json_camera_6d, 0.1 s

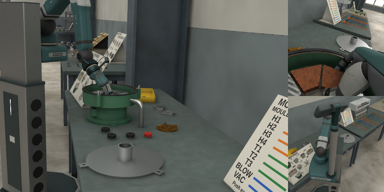R -150 5 1530, 42 85 32, 26 23 -94, 29, tips 15 18 124, 15 80 125, 6 43 69. Base. Camera 482, 4 -97 -23
{"arm": {"position": [-0.150, 0.005, 1.530], "rotation": [0.871, -0.476, 0.125, 0.259, 0.226, -0.939], "gripper": 0.029, "thumb": [0.015, 0.018, 0.124], "index": [0.015, 0.080, 0.125], "middle": [0.006, 0.043, 0.069]}, "base": [0.000, 0.000, 0.000]}

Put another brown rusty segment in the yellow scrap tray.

{"arm": {"position": [-0.150, 0.001, 1.529], "rotation": [0.872, -0.474, 0.124, 0.257, 0.226, -0.940], "gripper": 0.014, "thumb": [0.016, 0.034, 0.121], "index": [0.016, 0.064, 0.123], "middle": [0.006, 0.043, 0.069]}, "base": [0.000, 0.000, 0.000]}
